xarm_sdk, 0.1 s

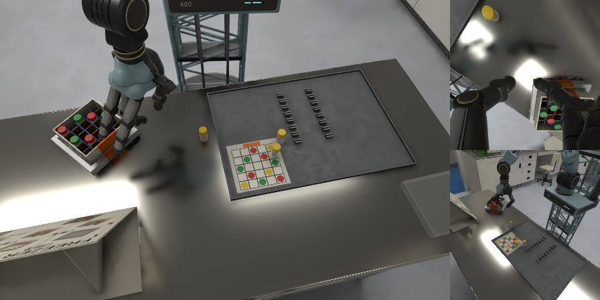R 550 -141 990, 1 -2 -100, 77 -64 2, 31, tips 0 -28 176, 30 124 157, 0 26 178, -30 119 162. Camera 1022 31 1583, -51 2 -86, 4 100 0
arm.set_servo_cartesian([550.0, -140.5, 989.8, 178.7, 0.2, 50.4])
arm.set_gripper_position(172)
arm.move_thumb(0.0, -28.2, 175.7)
arm.move_index(30.3, 124.0, 157.4)
arm.move_middle(0.0, 25.9, 178.1)
arm.move_ring(-30.3, 118.9, 162.2)

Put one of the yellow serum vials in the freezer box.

arm.set_servo_cartesian([559.1, -75.9, 986.7, 179.4, -0.1, 50.4])
arm.set_gripper_position(177)
arm.move_thumb(0.0, -28.7, 175.8)
arm.move_index(30.3, 124.3, 157.1)
arm.move_middle(0.0, 25.7, 178.4)
arm.move_ring(-30.3, 123.1, 158.8)
